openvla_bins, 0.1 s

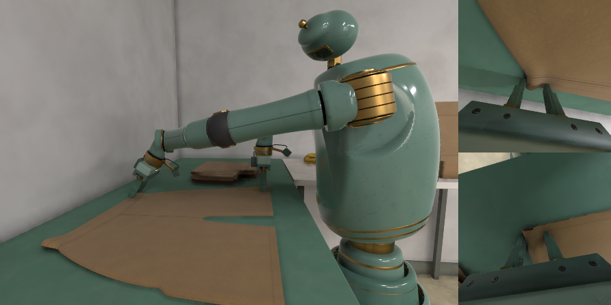R 126 128 939, 0 99 12, -12 12 -99, 37. L -321 136 875, -52 84 16, -12 12 -99, 36. Base. Camera 259, -1 -99 -12

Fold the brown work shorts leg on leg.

128 128 128 128 128 128 76 128 128 127 128 128 129 77 128 128 128
